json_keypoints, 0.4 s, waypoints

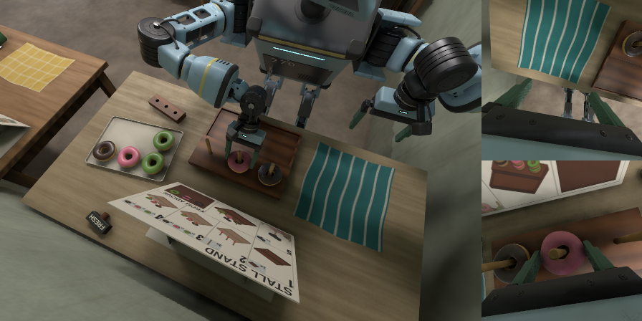R 534 -78 860, 50 -2 -87, -6 -100 -1, 80. L 402 261 1025, 0 0 -100, 0 -100 0, 110. Base. Camera 821 25 1509, -40 -14 -91, -34 94 0
{"right": {"points": [473.9, -75.1, 963.6, 536.8, -28.3, 860.0, 530.9, -127.8, 859.5]}, "left": {"points": [402.1, 260.9, 1145.3, 402.2, 195.9, 1025.3, 402.3, 325.9, 1025.3]}, "base": [0.0, 0.0, 0.000]}

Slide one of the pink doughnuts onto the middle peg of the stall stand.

{"right": {"points": [473.9, -75.3, 952.1, 536.8, -29.4, 848.5, 531.1, -127.1, 847.9]}, "left": {"points": [402.0, 260.9, 1145.1, 402.1, 195.9, 1025.1, 402.1, 325.9, 1025.1]}}
